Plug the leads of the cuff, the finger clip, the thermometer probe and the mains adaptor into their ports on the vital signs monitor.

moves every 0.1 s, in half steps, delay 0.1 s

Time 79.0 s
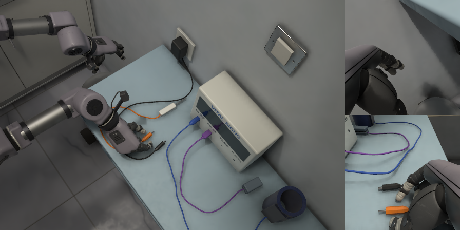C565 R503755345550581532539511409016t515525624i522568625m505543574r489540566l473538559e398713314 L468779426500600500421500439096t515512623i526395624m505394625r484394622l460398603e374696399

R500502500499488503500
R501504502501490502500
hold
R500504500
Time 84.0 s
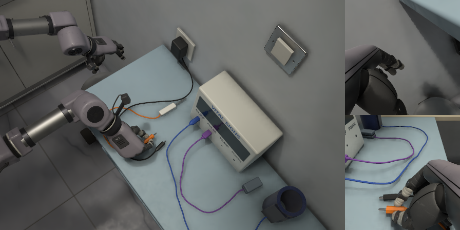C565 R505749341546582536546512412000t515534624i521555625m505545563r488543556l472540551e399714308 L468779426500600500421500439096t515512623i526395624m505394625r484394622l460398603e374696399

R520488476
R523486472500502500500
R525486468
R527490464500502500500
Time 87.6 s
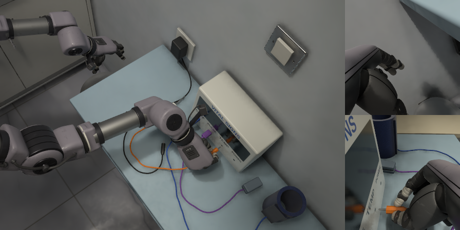C565 R551744331546584529537511408000t515535624i521555625m505545563r488543556l472540551e442696314 L468779426500600500421500439096t515512623i526395624m505394625r484394622l460398603e374696399

R504498502
hold
hold
hold
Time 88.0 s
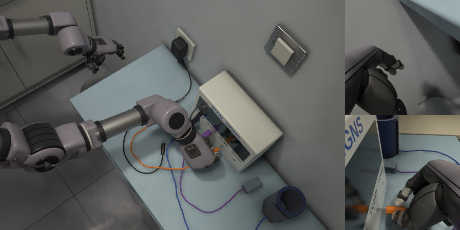C565 R552743331545585529538511408000t515535624i521555625m505545563r488543556l472540551e443694315 L468779426500600500421500439096t515512623i526395624m505394625r484394622l460398603e374696399

hold
R503500501
hold
R503500501
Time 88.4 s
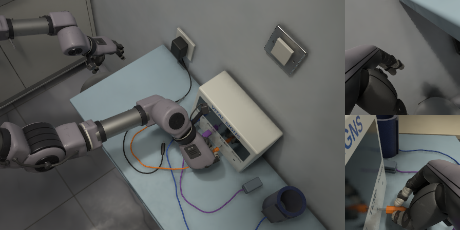C565 R552743331545585529538511408000t515535624i521555625m505545563r488543556l472540551e443694315 L468779426500600500421500439096t515512623i526395624m505394625r484394622l460398603e374696399

R502500503t502513496i499490497
hold
hold
hold
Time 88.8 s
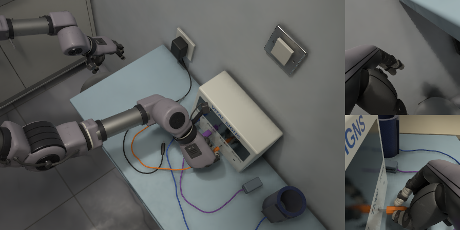C565 R552743332545585529538511408000t515536624i521556626m505545563r488543556l472540551e444694316 L468779426500600500421500439096t515512623i526395624m505394625r484394622l460398603e374696399

hold
R500498500500504500500t503511497i499488495
R498498501499508498500
R498498501501510497500
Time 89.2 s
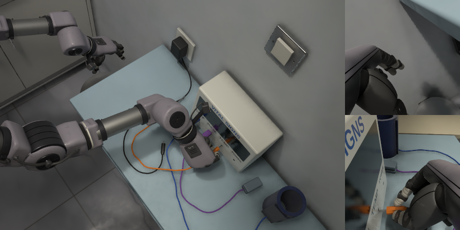C565 R552743331546585528536511407000t515536624i521556626m505545563r488543556l472540551e444694316 L468779426500600500421500439096t515512623i526395624m505394625r484394622l460398603e374696399

R498500501502510499500
hold
Rt500508497i499491496
R500500500t499497502i500504502m500499512r501497510l501498508
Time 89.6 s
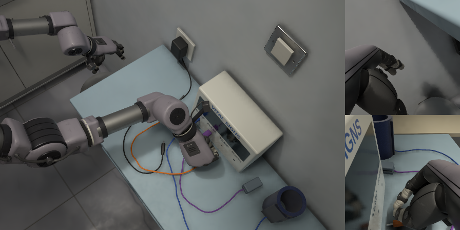C565 R552743332548584526531511406000t516540623i521550624m505545563r488543556l472540551e444693318 L468779426500600500421500439096t515512623i526395624m505394625r484394622l460398603e374696399

Rt500500502i500500502
Rt500502501m500500509
hold
R499502498t501508497i500492497
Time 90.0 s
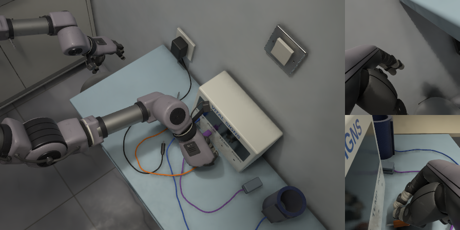C565 R552743332548584526531511406000t515540625i521552626m505544574r489540566l473538559e444693318 L468779426500600500421500439096t515512623i526395624m505394625r484394622l460398603e374696399

R497508499502496499500t501503498i500498498
R494514499502492499500t501495499i501507500
R493516497502490499500t501490500i501514501
R494516499501490497500i501516501
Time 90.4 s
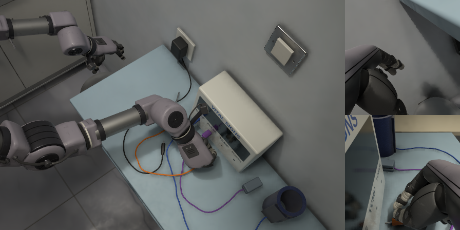C565 R551745331547584528535512407000t515538624i521552626m505544574r489540566l473538559e443694316 L468779426500600500421500439096t515512623i526395624m505394625r484394622l460398603e374696399

R494518499501490497500i501509500
R496518500503490498500
R499518498503490498500
R499518498502490496500
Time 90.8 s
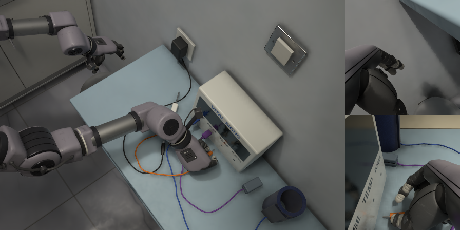C565 R550749331546582533542512410009t515530624i522564626m505544574r489540566l473538559e441697314 L468779426500600500421500439096t515512623i526395624m505394625r484394622l460398603e374696399

R499518498502490499500
R497518499502492499500
R499516498502494499500
R497512499
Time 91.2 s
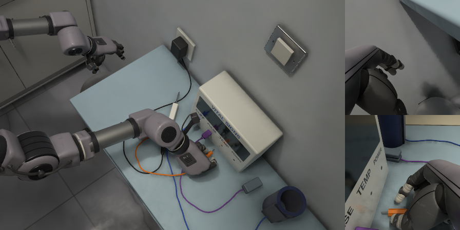C565 R550753331545581537548513413009t515530624i522564626m505544574r489540566l473538559e439698311 L468779426500600500421500439096t515512623i526395624m505394625r484394622l460398603e374696399

R500508500
R500508500
R500506500
R500506500
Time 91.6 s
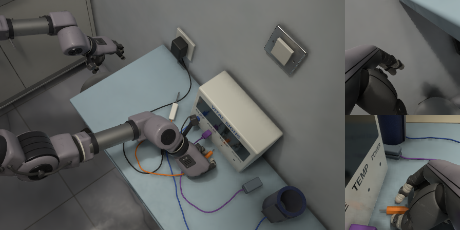C565 R550755331545581538549513414009t515530624i522563625m505544574r489540566l473538559e439698311 L468779426500600500421500439096t515512623i526395624m505394625r484394622l460398603e374696399

hold
hold
Rt500502500i500500501
Rt500506500i500497500
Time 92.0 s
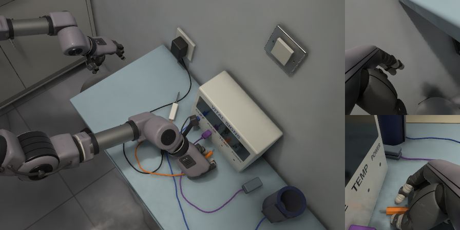C565 R550755331545581538549513414009t515530624i522563625m505544574r489540566l473538559e440698311 L468779426500600500421500439096t515512623i526395624m505394625r484394622l460398603e374696399

Ri500496500
Rt500505500i500495500
Rt500506500i500496500
Rt499501500i500499500
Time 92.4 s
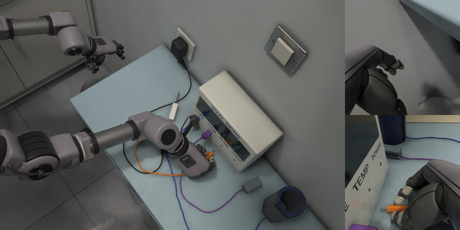C565 R550755331545581538549513414002t516534625i521559626m505544574r489540566l473538559e440698311 L468779426500600500421500439096t515512623i526395624m505394625r484394622l460398603e374696399

Rt500506498i500496498m500500499r500500499
Rt500510496i499491496m500500497r500500497l500500497
Rt500511496
Rm500500497r500500497
